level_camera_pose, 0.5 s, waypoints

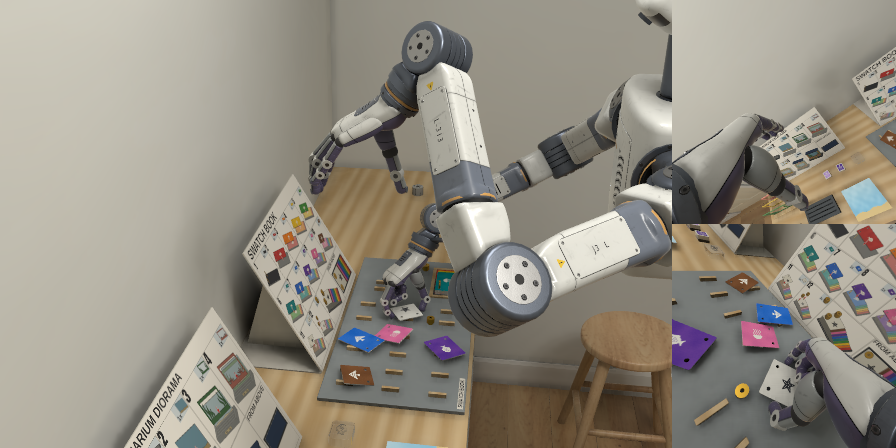R 141 995 1652, 12 97 -20, -94 4 -33, 40, tips 14 9 118, 16 84 119, 6 45 65, -10 42 57, -22 41 52. L 27 466 1132, 0 100 0, 98 0 -19, 96, tips 15 12 123, 21 -106 124, 4 -106 125, -13 -107 122, -28 -104 102. Base. Camera 1015, -1 42 91, 100 2 0
R535749663512597480406504467040t500500500i500500500m500500500r500500500l500500500 L507617533500600500598500481096t500500500i500500500m500500500r500500500l500500500 B500500500

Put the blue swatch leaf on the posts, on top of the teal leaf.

R531737659511597480409502459035t502503500i500499500m500499509r500498509l501498507
